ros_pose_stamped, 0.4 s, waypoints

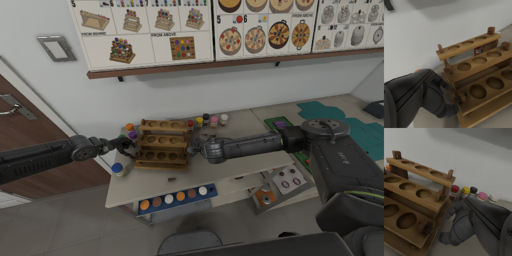R 472 -47 97, 7 42 -90, 99 -17 0, 21, tips 13 16 104, 13 62 106, 5 36 62, -8 34 55, -18 33 49. L 500 237 105, -8 -43 -90, -99 15 1, 21, tips 12 -16 105, 13 -63 106, 6 -36 62, -8 -34 55, -18 -32 49. Base. Camera 132 -8 619, 68 -8 -73, -11 -99 0
right_pose: {position: {x: 0.4717, y: -0.0466, z: 0.0966}, orientation: {x: -0.745, y: -0.630, z: -0.168, w: 0.140}}
right_gripper: {position: 0.0208}
right_thumb: {thumb_x: 0.0127, thumb_y: 0.0160, thumb_z: 0.1045}
right_index: {index_x: 0.0130, index_y: 0.0624, index_z: 0.1058}
right_middle: {middle_x: 0.0055, middle_y: 0.0364, middle_z: 0.0619}
right_ring: {ring_x: -0.0084, ring_y: 0.0336, ring_z: 0.0553}
right_little: {little_x: -0.0183, little_y: 0.0334, little_z: 0.0486}
left_pose: {position: {x: 0.5001, y: 0.2366, z: 0.1053}, orientation: {x: 0.635, y: -0.740, z: 0.141, w: 0.172}}
left_gripper: {position: 0.0210}
left_thumb: {thumb_x: 0.0124, thumb_y: -0.0159, thumb_z: 0.1045}
left_index: {index_x: 0.0129, index_y: -0.0627, index_z: 0.1056}
left_middle: {middle_x: 0.0056, middle_y: -0.0362, middle_z: 0.0622}
left_ring: {ring_x: -0.0081, ring_y: -0.0343, ring_z: 0.0550}
left_little: {little_x: -0.0182, little_y: -0.0323, little_z: 0.0495}
base: {forward: 0.0000, left: 0.0000, turn_left: 0.000}

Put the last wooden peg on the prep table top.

right_pose: {position: {x: 0.4657, y: -0.0214, z: 0.0797}, orientation: {x: -0.744, y: -0.630, z: -0.171, w: 0.145}}
right_gripper: {position: 0.0211}
right_thumb: {thumb_x: 0.0128, thumb_y: 0.0157, thumb_z: 0.1044}
right_index: {index_x: 0.0130, index_y: 0.0620, index_z: 0.1058}
right_middle: {middle_x: 0.0055, middle_y: 0.0366, middle_z: 0.0613}
right_ring: {ring_x: -0.0084, ring_y: 0.0337, ring_z: 0.0551}
right_little: {little_x: -0.0182, little_y: 0.0334, little_z: 0.0498}
left_pose: {position: {x: 0.5063, y: 0.2326, z: 0.0792}, orientation: {x: 0.631, y: -0.743, z: 0.144, w: 0.172}}
left_gripper: {position: 0.0215}
left_thumb: {thumb_x: 0.0125, thumb_y: -0.0155, thumb_z: 0.1044}
left_index: {index_x: 0.0129, index_y: -0.0627, index_z: 0.1055}
left_middle: {middle_x: 0.0056, middle_y: -0.0363, middle_z: 0.0628}
left_ring: {ring_x: -0.0082, ring_y: -0.0343, ring_z: 0.0546}
left_little: {little_x: -0.0180, little_y: -0.0323, little_z: 0.0493}
base: {forward: -0.0001, left: 0.0001, turn_left: 0.000}
